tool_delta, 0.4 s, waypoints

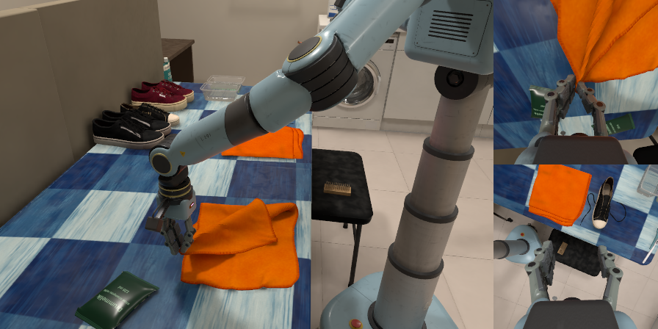R 328 273 1512, -42 90 -9, -27 -3 96, 75. L -140 567 642, 0 100 0, 94 0 -33, 2. Camera 1391, 0 49 87, 100 -1 0

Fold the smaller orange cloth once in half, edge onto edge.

R500500500 L497500507500500500498
